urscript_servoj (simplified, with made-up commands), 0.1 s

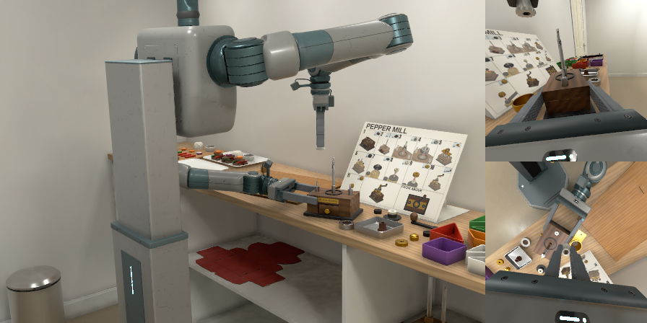R joints 99 22 -108 112 93 -73 -49, 525 -49 235, 0 0 -100, 68 73 0, 20. L joints 7 23 -46 97 109 -21 91, 492 -78 58, 40 -91 -9, -92 -40 0, 100. Torso joints 879. Base. Camera -842 -1400 607, 59 78 -22, 79 -61 -3
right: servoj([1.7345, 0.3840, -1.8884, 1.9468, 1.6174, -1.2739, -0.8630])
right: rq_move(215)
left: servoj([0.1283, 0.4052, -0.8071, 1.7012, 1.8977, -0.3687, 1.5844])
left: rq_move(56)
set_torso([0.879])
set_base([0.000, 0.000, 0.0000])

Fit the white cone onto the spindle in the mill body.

right: servoj([1.7471, 0.4576, -1.8989, 2.0083, 1.6118, -1.2764, -0.6847])
right: rq_move(240)
left: servoj([0.1281, 0.4048, -0.8105, 1.7029, 1.8916, -0.3562, 1.5908])
left: rq_move(76)
set_base([0.000, 0.000, -0.0002])
